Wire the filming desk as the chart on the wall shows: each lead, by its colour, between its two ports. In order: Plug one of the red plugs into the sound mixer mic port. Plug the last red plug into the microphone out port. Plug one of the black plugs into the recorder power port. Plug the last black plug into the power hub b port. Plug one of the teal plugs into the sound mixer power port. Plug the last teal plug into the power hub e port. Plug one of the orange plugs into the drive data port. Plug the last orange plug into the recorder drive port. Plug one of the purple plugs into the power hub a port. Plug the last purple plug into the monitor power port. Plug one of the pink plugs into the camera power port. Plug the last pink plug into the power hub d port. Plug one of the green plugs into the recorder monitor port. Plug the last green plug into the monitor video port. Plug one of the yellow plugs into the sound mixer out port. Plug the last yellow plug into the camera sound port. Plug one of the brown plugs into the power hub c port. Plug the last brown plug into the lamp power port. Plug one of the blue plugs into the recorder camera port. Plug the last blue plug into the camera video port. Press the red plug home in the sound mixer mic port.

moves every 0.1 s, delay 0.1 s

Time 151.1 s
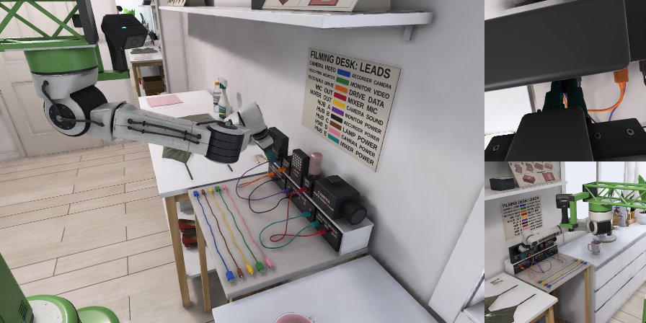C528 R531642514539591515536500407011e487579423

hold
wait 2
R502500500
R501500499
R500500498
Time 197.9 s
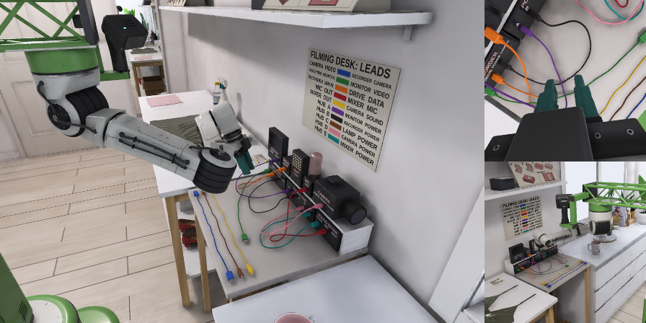C528 R506637480537591480453500412027e482589406

R493501473500516500500e501487485
R492503474500516500500e501487485
R492505475499516501500e500488486
R493505475499515501500e499487486
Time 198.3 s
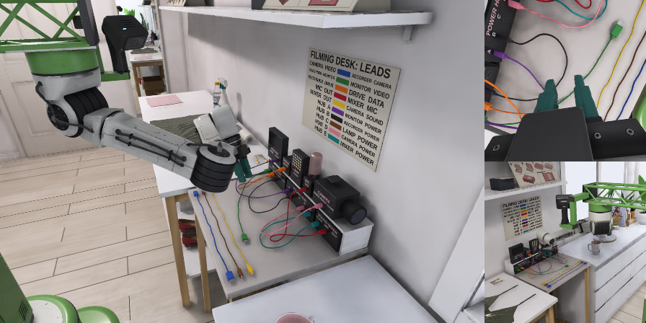C528 R502638468532591472433500426027e482584399

R493506475500515500500e499487485
R493508474500516500500e499487485
R494509475500516500500e499487485
R496510474500515500500e498486485
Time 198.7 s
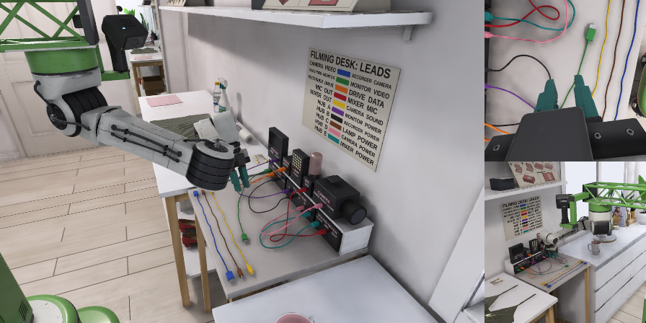C528 R499642458524591465418500443027e481578393

R497512474500514500500e497488485
R499513474500514501500
R501515474500514501500e491505483
R502521474500513500500
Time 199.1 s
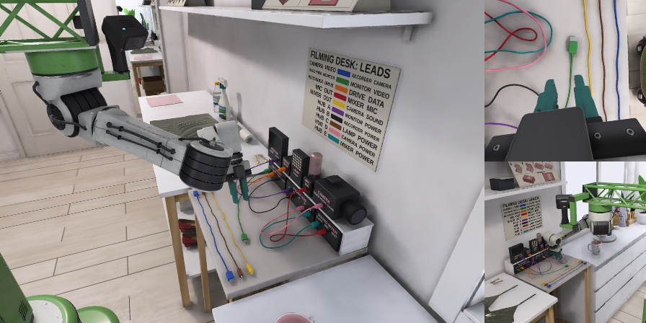C528 R499648446516591461408500462027e479577386

R503527475500512500500
R503530478500510500500
R503529481500508500500
R502522486500506500500e490517493
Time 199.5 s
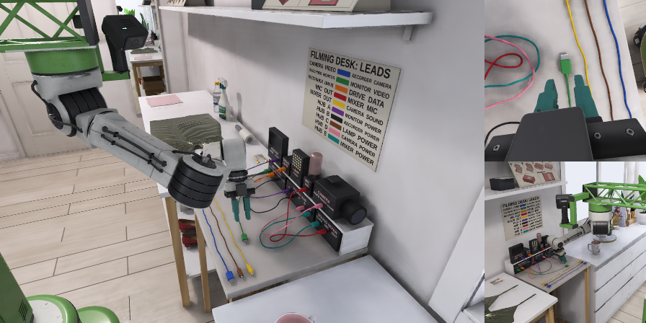C528 R500660437509591459403500477027e474584381

R502513491500504499500
R500505495
R500501499500500500500
hold
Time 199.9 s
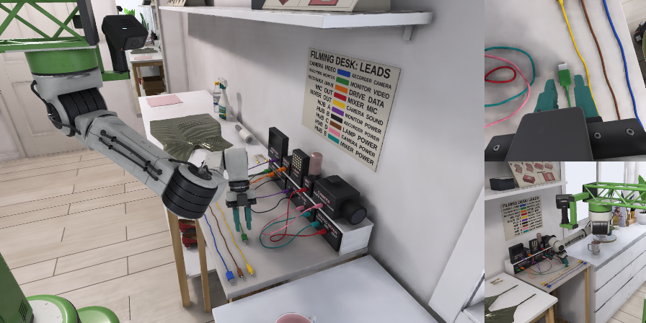C528 R500663434508591459402500480027e472587379

hold
R500502499
R501504499
R501507498
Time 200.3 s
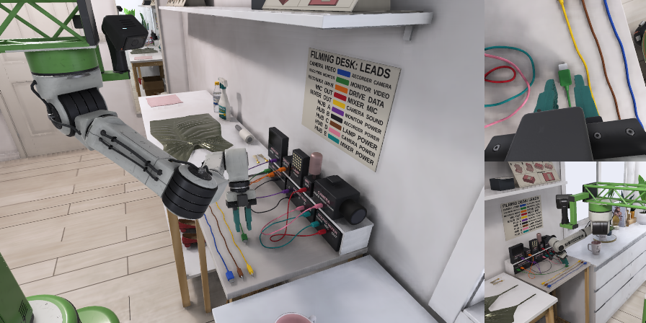C528 R501664434508591459402500480027e472587379

R501510498
R501511497
R501510497
R500507498
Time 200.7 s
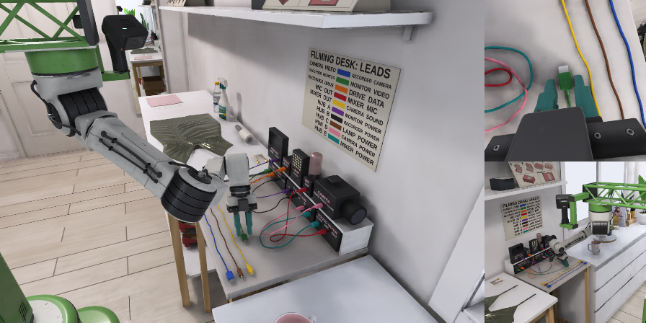C528 R501669433508591459402500480027e471589380

R500504499
hold
R500500500
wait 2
R500500500500499500473
hold
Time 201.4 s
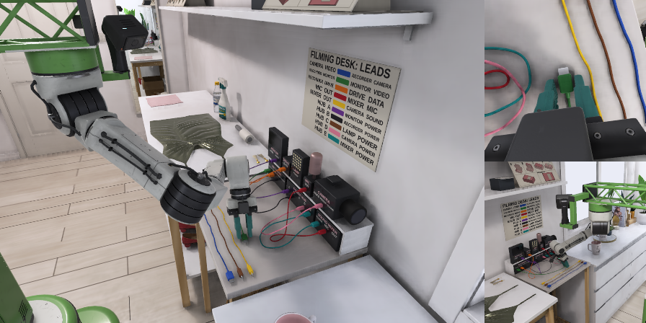C528 R501670433508591459402500480027e471590380

hold
hold
hold
hold
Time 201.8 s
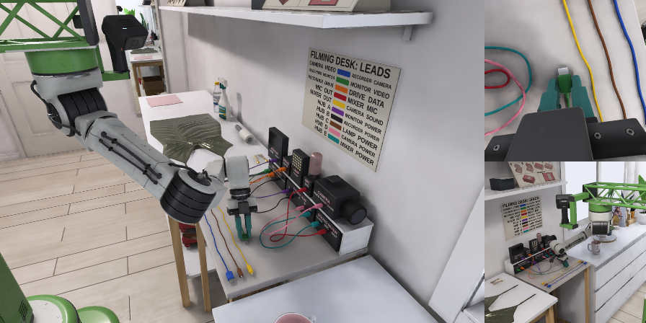C528 R501670433509591459402500479019e471590379

hold
hold
R498494502500499500500
R497487504500497500500e503491499
R495482507500494500500
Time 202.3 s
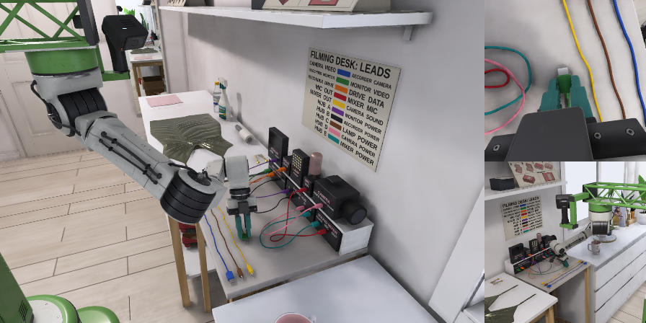C528 R501668433509591459402500478018e471588379

R493482511500491500500
R491485515500489500500
R489489519500487500500
R488491521500485500500e509493512
